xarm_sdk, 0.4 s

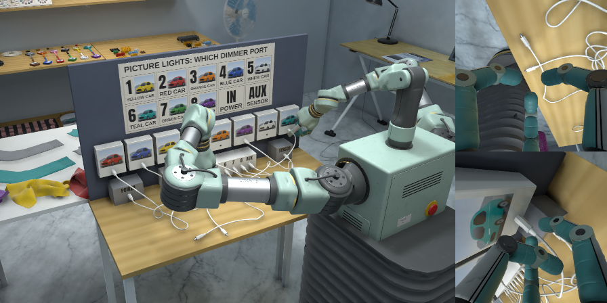R 651 -169 127, 62 12 -77, -78 17 -60, 28, tips 0 29 102, 16 10 147, -16 10 147. L 391 397 170, 0 1 -100, 99 11 0, 28, tips 0 22 132, 19 -11 133, -18 -11 133. Base. Camera -650 927 924, 76 -46 -47, -51 -86 0
right.set_servo_cartesian([650.9, -168.9, 126.8, -142.2, 11.6, -93.6])
right.set_gripper_position(170)
right.move_thumb(0.0, 28.6, 102.4)
right.move_index(16.1, 10.1, 146.8)
right.move_middle(-16.2, 10.1, 147.0)
left.set_servo_cartesian([390.7, 397.2, 169.6, 179.9, -0.4, 96.1])
left.set_gripper_position(165)
left.move_thumb(0.0, 22.1, 132.3)
left.move_index(19.3, -10.5, 132.7)
left.move_middle(-18.4, -10.7, 132.6)
base.move(0.0, 0.0, 0.0)

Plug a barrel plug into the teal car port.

right.set_servo_cartesian([649.2, -167.8, 128.0, -142.2, 11.6, -93.5])
right.set_gripper_position(172)
right.move_thumb(0.0, 28.5, 102.4)
right.move_index(16.2, 10.0, 146.7)
right.move_middle(-16.5, 10.6, 147.6)
left.set_servo_cartesian([390.7, 397.2, 169.6, 179.9, -0.3, 96.1])
left.set_gripper_position(167)
left.move_index(18.8, -10.2, 132.0)
left.move_middle(-18.6, -10.9, 132.8)
base.move(0.1, 0.0, 0.0)
